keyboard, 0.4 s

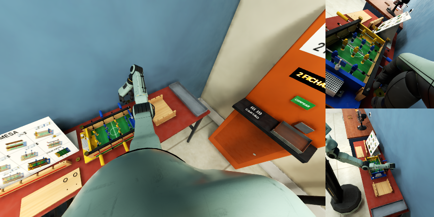R -277 674 572, 0 100 0, -88 0 -48, 17, tips 18 38 148, 30 71 149, 8 75 150, -13 51 67. Base. Head -23 54. Camera 815, 0 80 59, 100 0 0

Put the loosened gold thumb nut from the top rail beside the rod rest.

> d4 r1 w10 e16 x15
